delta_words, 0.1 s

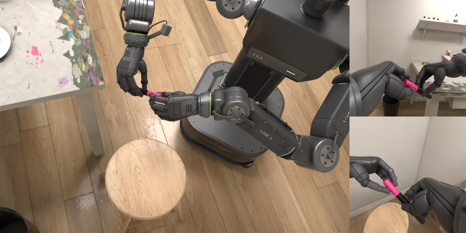R 18 722 401, 39 82 -41, -60 -11 -79, 9, tips 11 30 104, 18 53 107, 4 52 107, -10 50 102, -23 65 91. L 53 694 370, -65 57 50, 74 35 57, 7, tips 12 -29 104, 18 -51 105, 3 -47 104, -11 -45 102, -23 -46 92. Camera 1537, 13 90 41, 99 -15 0

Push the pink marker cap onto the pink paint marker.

R right 2 up 2 near 1 tipaway 0 close 9t503535480i499485495m500487494r499497500l500500500 L left 2 down 3 away 2 tipaway 0 close 7t502480492i499512496m500503499r500500500
